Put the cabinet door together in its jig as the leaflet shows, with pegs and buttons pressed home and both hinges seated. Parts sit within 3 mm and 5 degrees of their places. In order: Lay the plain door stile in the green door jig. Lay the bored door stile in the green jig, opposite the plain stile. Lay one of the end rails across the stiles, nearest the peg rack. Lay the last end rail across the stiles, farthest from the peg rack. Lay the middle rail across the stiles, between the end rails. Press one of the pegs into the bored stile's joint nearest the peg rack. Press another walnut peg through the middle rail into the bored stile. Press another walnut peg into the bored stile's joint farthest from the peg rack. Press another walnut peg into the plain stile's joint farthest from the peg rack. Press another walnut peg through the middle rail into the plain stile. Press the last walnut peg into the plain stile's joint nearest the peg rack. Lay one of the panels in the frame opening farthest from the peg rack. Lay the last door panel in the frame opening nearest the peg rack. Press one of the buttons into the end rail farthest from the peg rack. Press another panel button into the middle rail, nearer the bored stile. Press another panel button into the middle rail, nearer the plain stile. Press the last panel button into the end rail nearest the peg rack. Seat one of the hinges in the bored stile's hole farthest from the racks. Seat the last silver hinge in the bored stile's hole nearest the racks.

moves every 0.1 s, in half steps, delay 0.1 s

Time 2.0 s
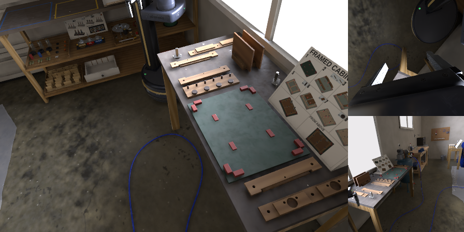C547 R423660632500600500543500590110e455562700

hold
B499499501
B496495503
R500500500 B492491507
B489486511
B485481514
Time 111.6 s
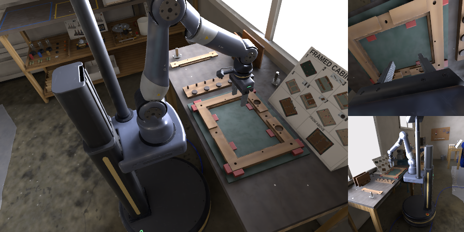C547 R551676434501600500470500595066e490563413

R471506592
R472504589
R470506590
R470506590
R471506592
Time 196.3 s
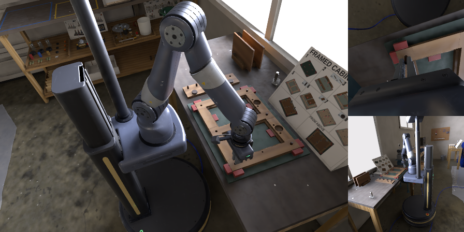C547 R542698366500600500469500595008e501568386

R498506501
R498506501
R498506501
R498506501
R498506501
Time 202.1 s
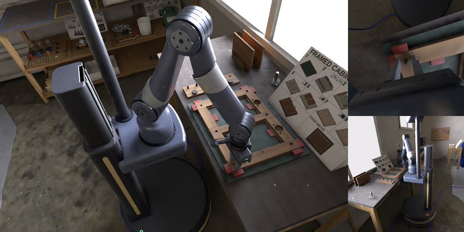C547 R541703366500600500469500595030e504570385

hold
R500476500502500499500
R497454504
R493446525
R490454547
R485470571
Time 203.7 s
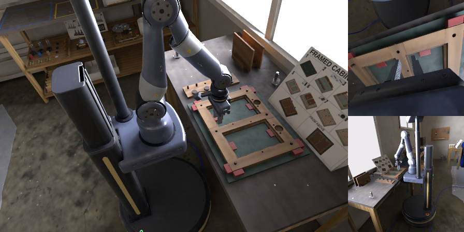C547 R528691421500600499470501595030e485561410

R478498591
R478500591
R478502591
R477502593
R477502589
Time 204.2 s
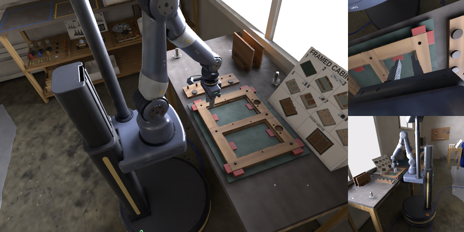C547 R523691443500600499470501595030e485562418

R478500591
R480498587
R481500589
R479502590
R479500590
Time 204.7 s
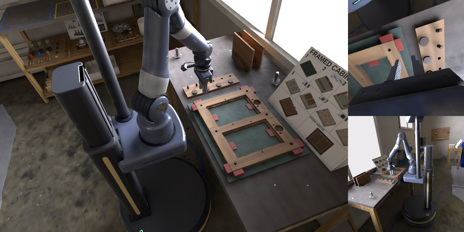C547 R517692470500600499470501595030e485565430

R479502590
R481516584
R480532575
R486536556
R492530534
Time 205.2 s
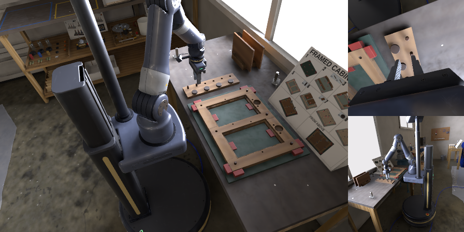C547 R512697489500600499470501595030e487571445

R496516514
R499504503
hold
R501500497
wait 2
R501498497
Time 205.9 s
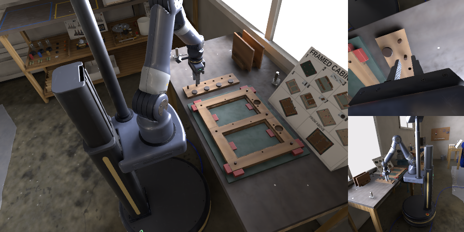C547 R512699491500600500470500595030e488572447

R500498496
hold
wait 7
R501502497
R502506499
R502510499
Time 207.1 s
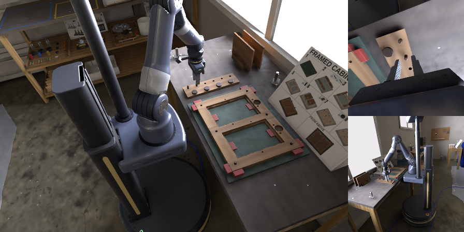C547 R512700491500600500470500595030e488573448

R502512499
R501514497
R501514497
R499510498
R500506500
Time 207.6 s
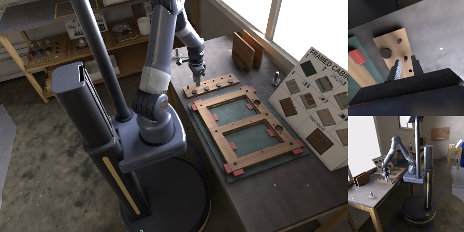C547 R512704491500600500470500595030e489575450

hold
R501500497
hold
hold
R500498500500498500470
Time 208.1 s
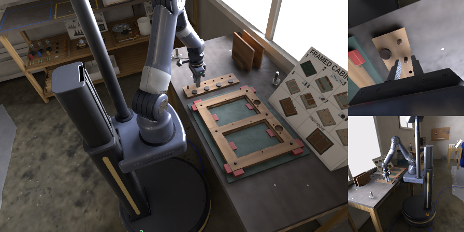C547 R512704491500600500470500595030e490575450

hold
R499500498
hold
hold
hold
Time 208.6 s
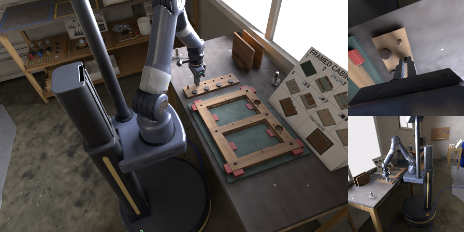C547 R512704491500600500469500595008e490575450

hold
hold
R501478497
R499454494
R502436483499502498500
R505432468
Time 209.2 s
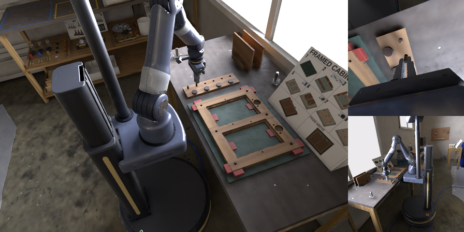C547 R513694489501600500470500595008e486571444

R510454444
R514484423
R519496411
R518498410500500500500
R518498410
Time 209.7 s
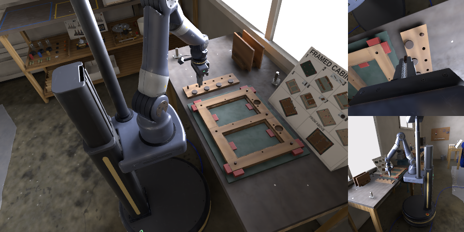C547 R516690470500600500470500595008e484564429

R516498411
R517500408
R519500411
R519500411
R515500409
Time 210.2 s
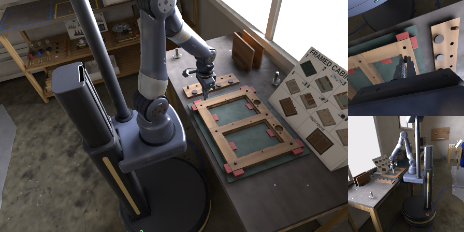C547 R521690443500600501470499595008e482561418

R516500411
R518500410
R518500410
R517500412
R519510411
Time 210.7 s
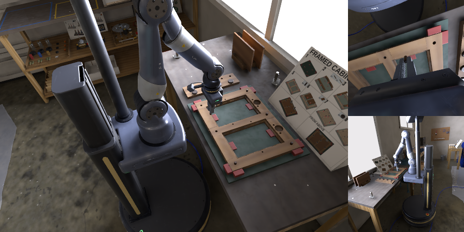C547 R526690419500600501470499595008e481560409

R517522417
R514528435
R507526459
R505516481
hold
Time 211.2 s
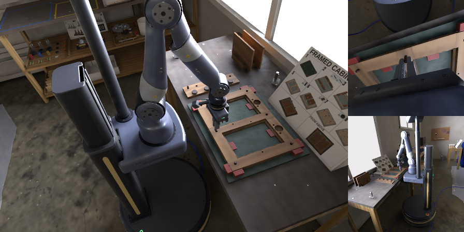C547 R528696407500600500470500595008e489562406

R500500500
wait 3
R500500500
R501500502
hold
hold
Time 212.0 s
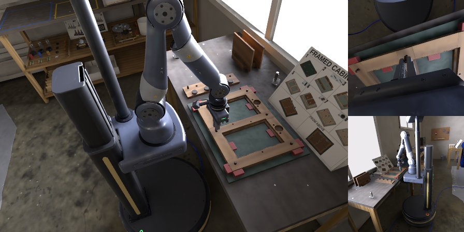C547 R528696407500600500470500595008e489562406

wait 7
R500504500
R500506500
R501506502
R501506502
R500506500
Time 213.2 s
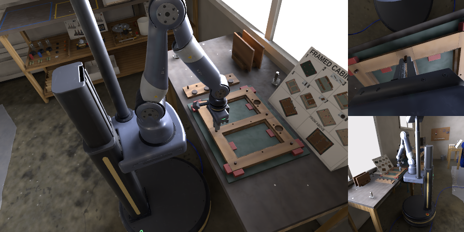C547 R528697408500600500470500595008e491563406

R499506498
R499506498
R499508498
R497510499
R499498498
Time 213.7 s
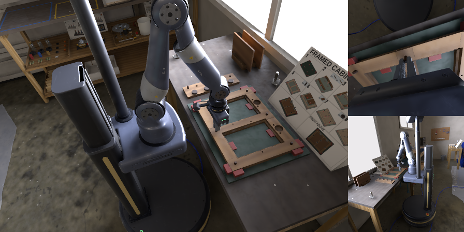C547 R528699408501600500470500595008e493563406

hold
hold
R500500500
hold
hold
R498498501
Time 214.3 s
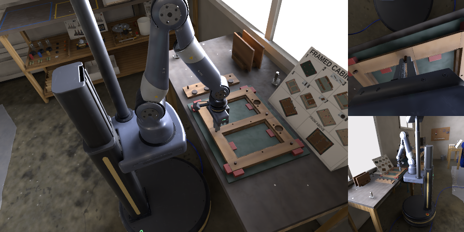C547 R528698408500600500470500595008e492563406

hold
R498498501500498500500
hold
R500502500
R500504500
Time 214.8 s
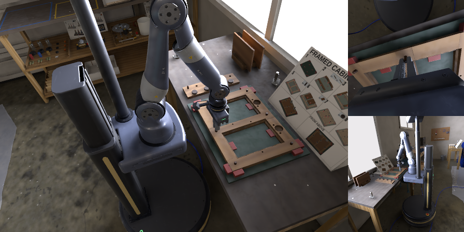C547 R528698408500600500469500595008e492563406

R498504501
R498506501
R500500500
hold
hold
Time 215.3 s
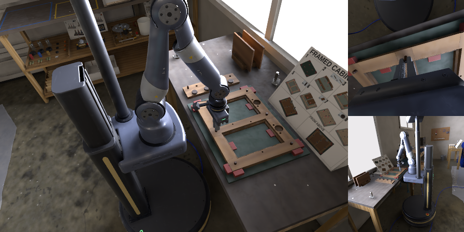C547 R528698408500600500469500595008e492563406

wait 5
R502498499501502502500
R502500499
R501502497
R499504498
R500504500
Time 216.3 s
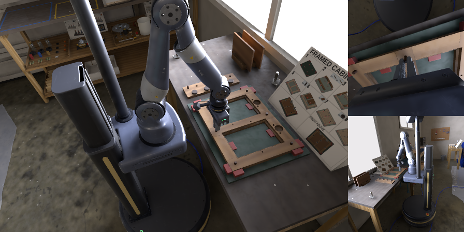C547 R529698408499600500470500595008e493563406

R500504500
R500504500
hold
R500502500
R500504500
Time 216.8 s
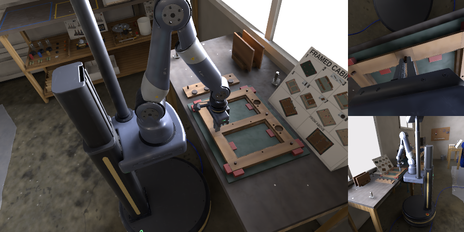C547 R529699408500600500470500595008e494564406

hold
R497504499
R497504499
R500504500
R500504500
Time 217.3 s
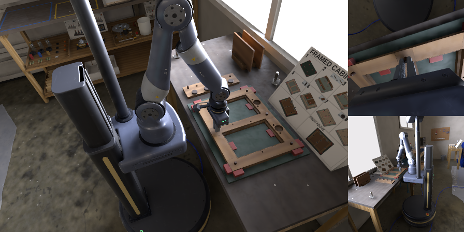C547 R529700408500600500470500595008e495564406

R498506501
R498506501
R500506500
R500500500500500500500
hold
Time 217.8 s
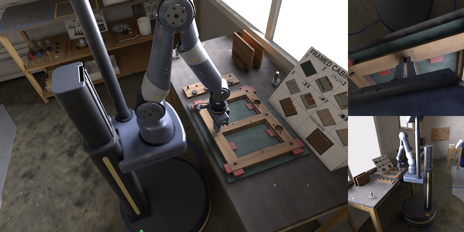C547 R529701408500600500470500595008e496564406

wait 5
R500502500
R500508500502500499500
R500514500
R500516500
R500516500
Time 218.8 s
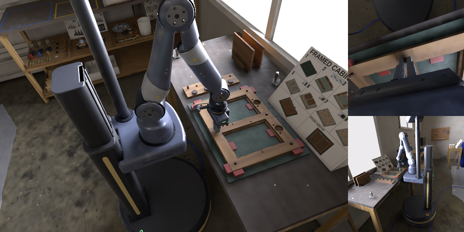C547 R529702408500600500470500595008e498565406

R500514500
R500514500
R498516501
R498518501
hold
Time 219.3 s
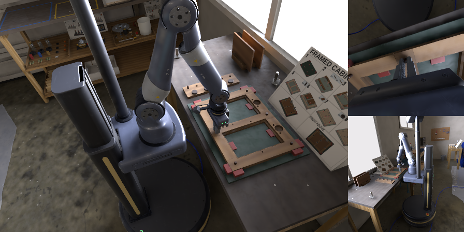C547 R529703408500600500470500595008e499565406

R498520501
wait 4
R500504500
R498506501
R498502501
R497498499
R498496501
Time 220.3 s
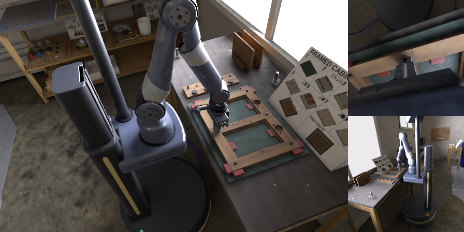C547 R529703408500600500470500595008e498565406

R498494501
hold
R498494501
hold
hold
R500500500500500500500
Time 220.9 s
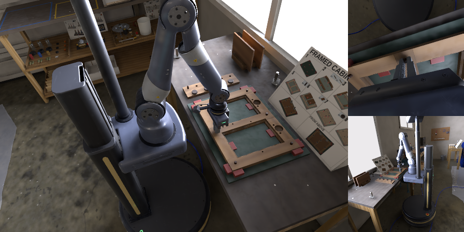C547 R529702408500600500470500595008e498565406

hold
hold
hold
R500500500
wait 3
R500498500500500500522
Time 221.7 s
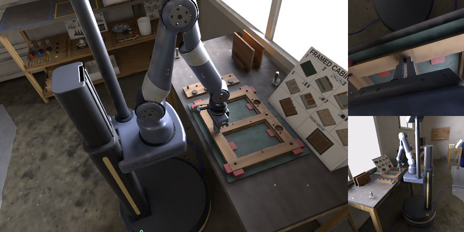C547 R529703408500600500470500595008e498565406

hold
hold
hold
hold
hold
R500476500
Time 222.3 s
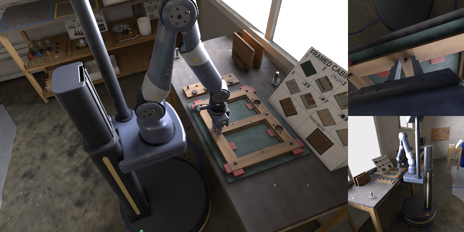C547 R529703408500600500470500595030e498565406

R499454503501500502500
R492446518
R483450539
R475470562
R470490574
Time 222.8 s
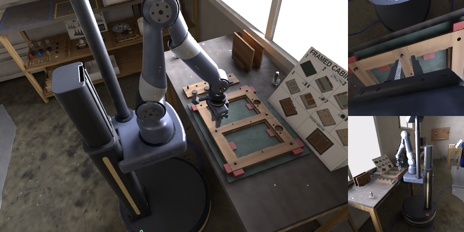C547 R527691414500600500470500595030e482560408

R470500581
R469502584
R468502582
R467500585
R468500582
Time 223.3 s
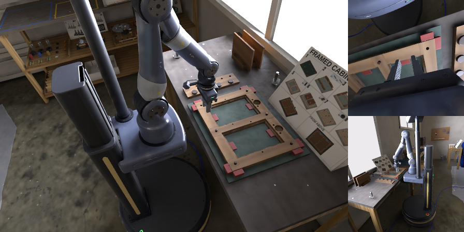C547 R518691436500600499470501595030e480560415

R469500584
R469500584
R468502587
R469502584
R468502582
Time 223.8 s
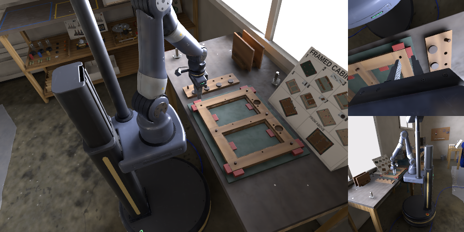C547 R510691459500600499470501595030e480562425

R468500582
R472502580
R471516578
R471532571
R480536550
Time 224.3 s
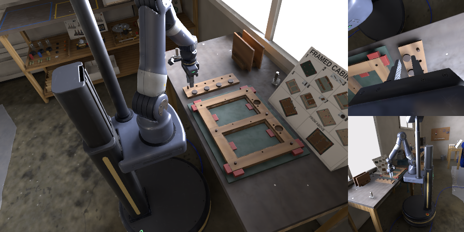C547 R502693481500600500470500595030e480567439

R487532530
R493518513
R499506503
hold
hold
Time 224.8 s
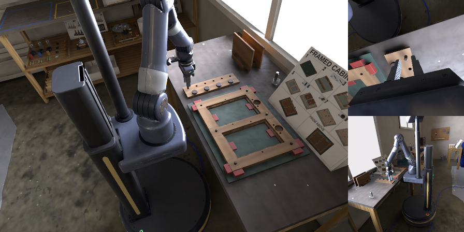C547 R499699487500600500470500595030e481569444

hold
hold
hold
hold
R501498497
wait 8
R499502498
R501508497
R502512499
R502512499
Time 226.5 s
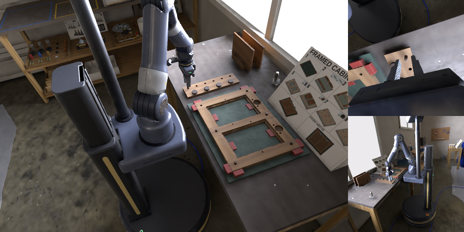C547 R500700487500600500470500595030e482570446

R501514497
R503514496
R503512496
R502508499
hold
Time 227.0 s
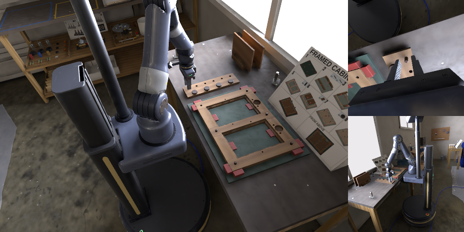C547 R500704487499600500470500595030e483572448

hold
hold
R501498497500498500470
hold
hold
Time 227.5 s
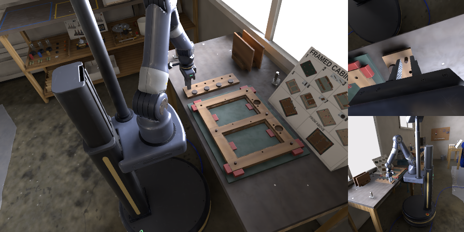C547 R500704487499600500469500595015e483572448

hold
hold
hold
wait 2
R499480498
R501458497
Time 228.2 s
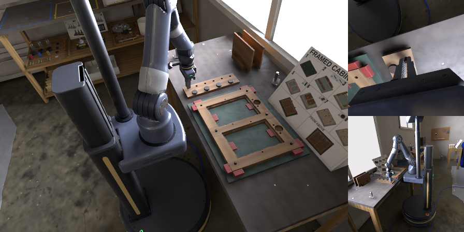C547 R500702487499600500469500595008e483571447

R506440490501502497500
R512434480
R518450455
R526476435
R530494423
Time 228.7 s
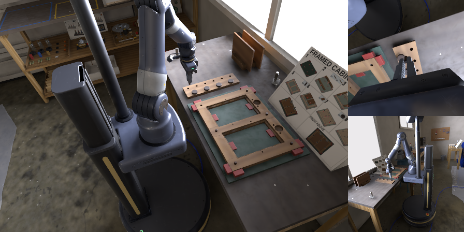C547 R505689476500600501470500595008e479564432

R531500421
R530502419
R528502420
R530512423
R528524427
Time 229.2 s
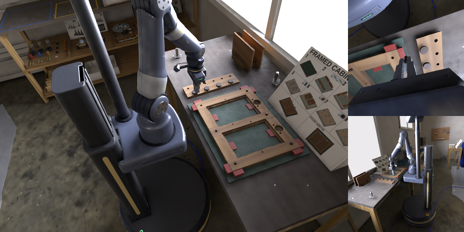C547 R513692455500600501470499595008e480562422

R520528445
R511524466
R506516485
R502506495
hold
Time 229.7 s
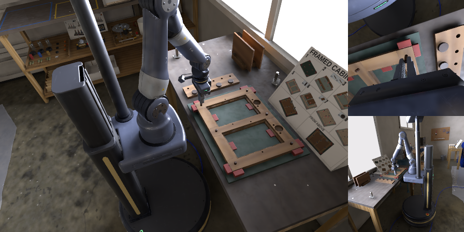C547 R515696449501600500470500595008e485563423

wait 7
R499502498
R497506499
R498506501
R500504500
R499504498
